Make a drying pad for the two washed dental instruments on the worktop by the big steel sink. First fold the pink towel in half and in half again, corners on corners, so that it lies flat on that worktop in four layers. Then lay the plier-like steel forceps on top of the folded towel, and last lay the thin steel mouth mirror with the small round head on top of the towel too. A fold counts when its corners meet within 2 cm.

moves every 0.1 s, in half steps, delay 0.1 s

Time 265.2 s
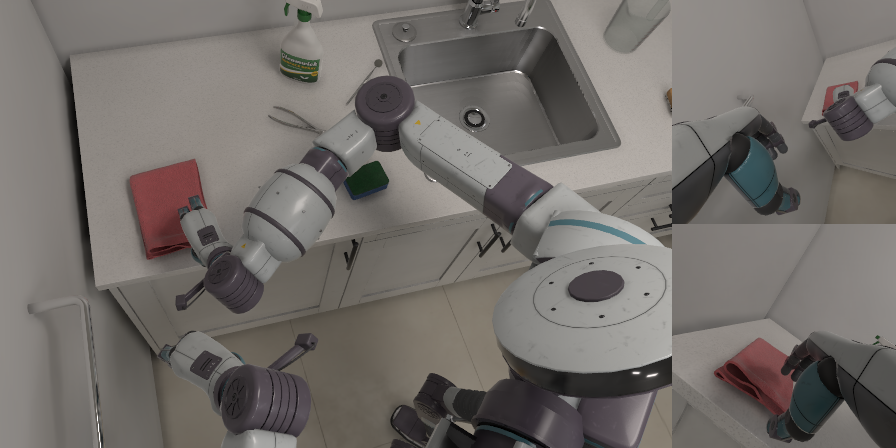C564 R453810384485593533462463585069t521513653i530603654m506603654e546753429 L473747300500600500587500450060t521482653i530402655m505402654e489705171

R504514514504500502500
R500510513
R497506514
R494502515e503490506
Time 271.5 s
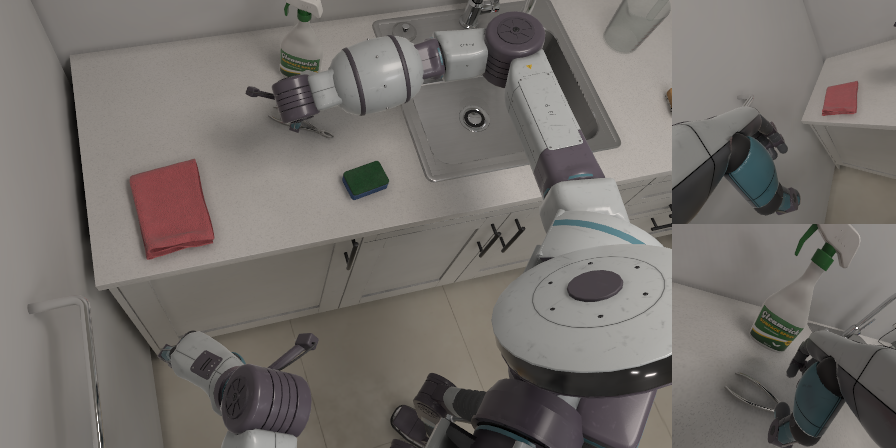C564 R507812468501600502537497593027t524525633i525591635m508554593e607739462 L473747300500600500587500450060t521482653i530402655m505402654e489706171

R498538495
R497540496500502500500
R497538496
R499530497e493506496
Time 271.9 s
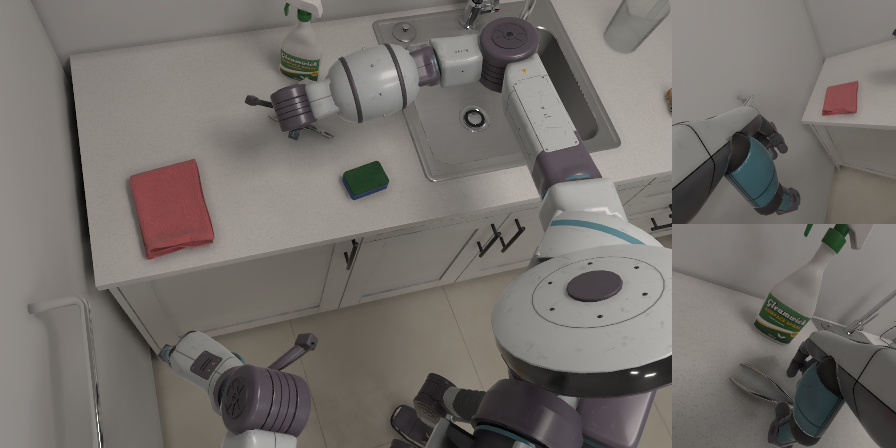C564 R507820467501600502538498592027t524525633i525591635m508554593e606743462 L473747300500600500587500450060t521482653i530402655m505402654e489706171

R500522500
R500514500
R503512499
Rt500499501
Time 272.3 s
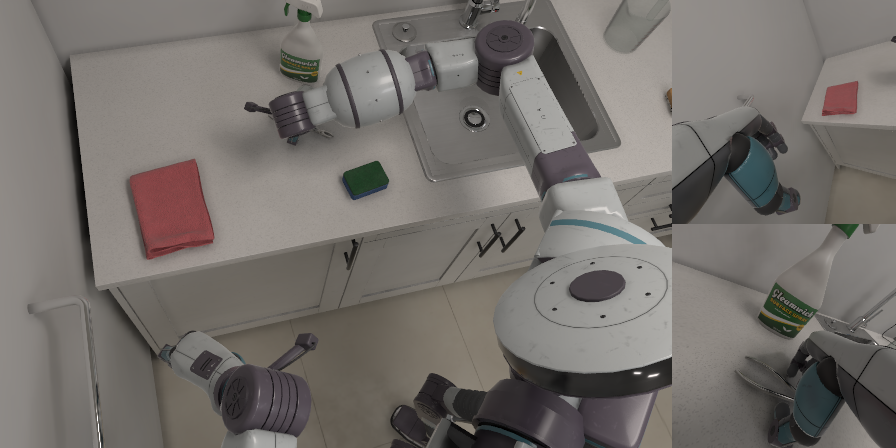C564 R506824467501600502539497592027t524525633i525592634m508554593e604744461 L473747300500600500587500450060t521482653i530402655m505402654e489705171

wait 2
R500506500t500501501i500499501
R500504500t500504501i500496501
hold
Rt500505500i501495500
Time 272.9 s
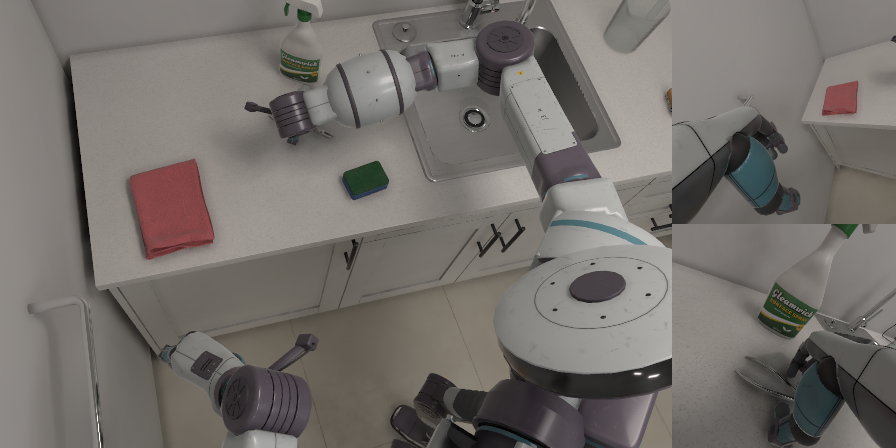C564 R506824467501600502539498592025t524527633i525590635m508554593e605744461 L473747300500600500587500450060t521482653i530402655m505402654e489705171

Ri501495500
Ri501495500
R502504501t500502500i500496500
Rt500502500i500496500
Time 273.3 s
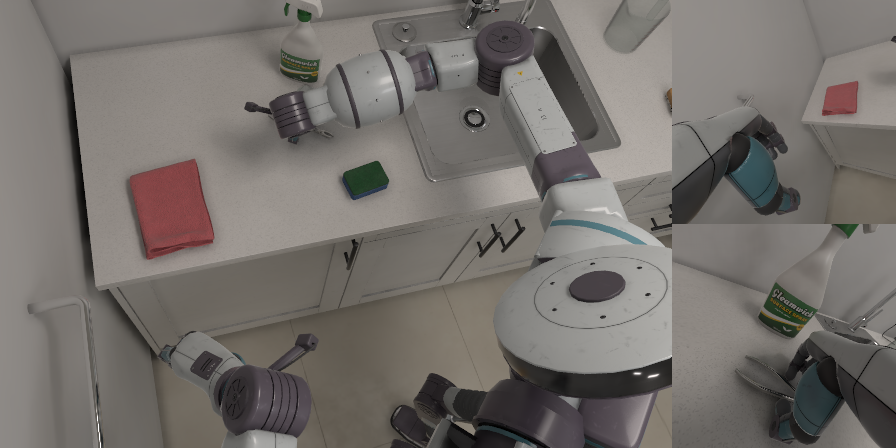C564 R506824467501600502539498592018t524530633i526584635m508554593e604744461 L473747300500600500587500450060t521482653i530402655m505402654e489705171

Rt500503501i500496501
Rt500504501i500496501
Rt500504500i501496500
Rt500504500i500501500
